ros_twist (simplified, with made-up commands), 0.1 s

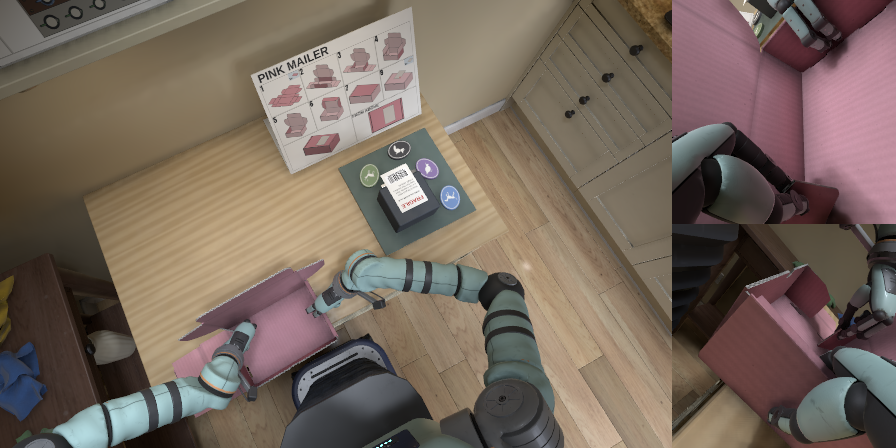R 343 -63 892, 0 8 -100, -4 100 8, 5, tips 14 44 102, 17 61 105, 3 62 104. L 371 136 921, 17 14 -98, -65 76 0, 0, tips 14 -33 104, 14 -41 105, 5 -38 53. Base. Camera 262 -54 1940, 24 -12 -96, -45 -89 0

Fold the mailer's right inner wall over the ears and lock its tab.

right_twist: {linear: {x: -0.002, y: -0.002, z: -0.008}, angular: {x: 0.00, y: 0.00, z: 0.00}}
right_gripper: {position: 0.000}
right_thumb: {thumb_x: -0.001, thumb_y: -0.010, thumb_z: 0.008}
right_index: {index_x: 0.000, index_y: 0.000, index_z: 0.000}
right_middle: {middle_x: 0.000, middle_y: 0.000, middle_z: 0.000}
left_twist: {linear: {x: 0.000, y: 0.000, z: 0.000}, angular: {x: 0.00, y: 0.00, z: 0.00}}
left_gripper: {position: 0.000}
left_thumb: {thumb_x: -0.012, thumb_y: 0.004, thumb_z: 0.003}
left_index: {index_x: 0.000, index_y: 0.000, index_z: 0.000}
left_middle: {middle_x: 0.000, middle_y: 0.000, middle_z: 0.000}
cmd_vel: {linear: {x: 0.000, y: 0.000}, angular: {z: 0.00}}
